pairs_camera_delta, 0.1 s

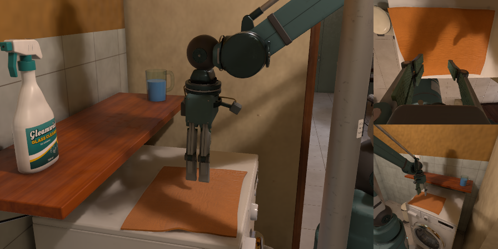R 39 111 1011, -1 93 36, 24 -34 91, 76. Camera 1371, -1 -96 -29

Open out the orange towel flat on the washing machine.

position x=-14 y=+10 z=-28 rotation rx=+2.5 ry=-0.2 rz=+0.5
